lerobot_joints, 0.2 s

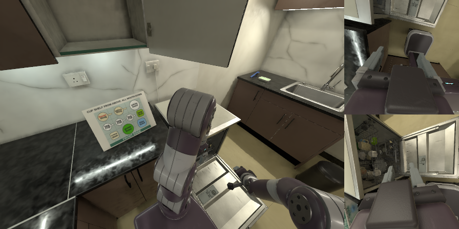R joints -37 34 28 96 -5 -18 45, 472 135 857, 50 41 -76, 8 -90 -43, 43. L joints 30 0 12 135 0 33 -30, 273 313 969, 0 1 -100, 0 -100 -1, 94. Torso joints 667. Base. Head 60 40. Camera -17 75 1553, 38 66 -64, 87 -50 0
{"right_j1.pos": -37.5, "right_j2.pos": 34.0, "right_j3.pos": 28.2, "right_j4.pos": 95.7, "right_j5.pos": -4.8, "right_j6.pos": -18.1, "right_j7.pos": 44.7, "right_grip.pos": 45, "left_j1.pos": 30.1, "left_j2.pos": -0.3, "left_j3.pos": 11.8, "left_j4.pos": 134.7, "left_j5.pos": -0.3, "left_j6.pos": 33.4, "left_j7.pos": -29.9, "left_grip.pos": 100, "t1.pos": 667.3, "forward.pos": 0.0, "left.pos": 0.0, "turn_left.pos": 0.0, "pan.pos": 60.0, "tilt.pos": 40.0}

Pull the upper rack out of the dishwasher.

{"right_j1.pos": -35.4, "right_j2.pos": 43.2, "right_j3.pos": 28.7, "right_j4.pos": 88.1, "right_j5.pos": -18.7, "right_j6.pos": -30.8, "right_j7.pos": 57.8, "right_grip.pos": 45, "left_j1.pos": 30.3, "left_j2.pos": -0.1, "left_j3.pos": 11.7, "left_j4.pos": 134.4, "left_j5.pos": 0.0, "left_j6.pos": 34.1, "left_j7.pos": -30.3, "left_grip.pos": 100, "t1.pos": 667.2, "forward.pos": 0.0, "left.pos": 0.2, "turn_left.pos": 0.0, "pan.pos": 59.9, "tilt.pos": 40.0}
